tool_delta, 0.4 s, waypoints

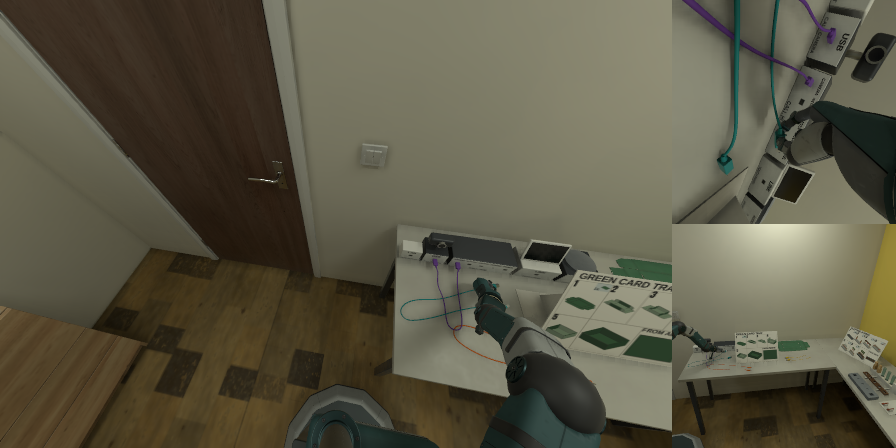R 577 816 296, 87 47 13, -26 22 94, 0, tips 19 58 116, 26 77 126, 5 41 64. Base. Head 100 54. Camera 877, 0 81 59, 100 0 0

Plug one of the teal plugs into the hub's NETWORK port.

R496525479493479445500t504510494i498488498m500500500 B500500500
